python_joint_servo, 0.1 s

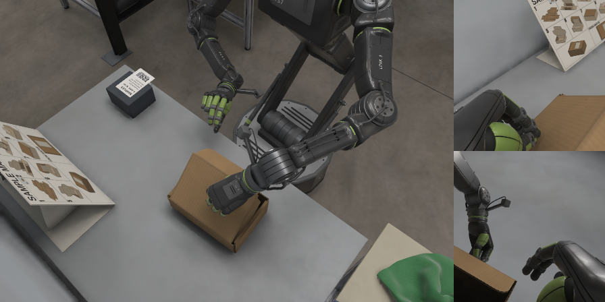R joints 33 20 -74 98 -86 -47 115, 501 80 925, 84 47 -26, 23 12 97, 41, tips 15 19 124, 24 75 125, 6 75 125, -10 40 66, -22 39 60. L joints 73 41 -62 60 90 -60 3, 653 254 943, -9 -34 -94, -97 25 0, 0, tips 15 -49 122, 22 -53 126, 5 -50 125, -12 -50 121, -28 -53 109. Torso joints 394. Base. Camera 904 573 1801, -35 -39 -85, -72 70 -2
right.servo_j([0.568, 0.350, -1.291, 1.704, -1.506, -0.812, 2.010])
right.gripper.move(0.041)
right.move_thumb(0.015, 0.019, 0.124)
right.move_index(0.024, 0.075, 0.125)
right.move_middle(0.006, 0.075, 0.125)
right.move_ring(-0.010, 0.040, 0.066)
right.move_little(-0.022, 0.039, 0.060)
left.servo_j([1.282, 0.714, -1.086, 1.044, 1.565, -1.049, 0.049])
left.gripper.move(0.000)
left.move_thumb(0.015, -0.049, 0.122)
left.move_index(0.022, -0.053, 0.126)
left.move_middle(0.005, -0.050, 0.125)
left.move_ring(-0.012, -0.050, 0.121)
left.move_little(-0.028, -0.053, 0.109)
torso.move(0.394)
base.move(0.000, 0.000, 0.000)

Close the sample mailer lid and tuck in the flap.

right.servo_j([0.615, 0.201, -1.292, 1.537, -1.528, -0.795, 2.044])
right.move_thumb(0.015, 0.018, 0.124)
right.move_little(-0.021, 0.039, 0.060)
left.servo_j([1.277, 0.721, -1.072, 1.049, 1.570, -1.030, 0.030])
left.move_thumb(0.021, -0.082, 0.101)
left.move_index(0.019, -0.030, 0.114)
left.move_middle(0.005, -0.040, 0.119)
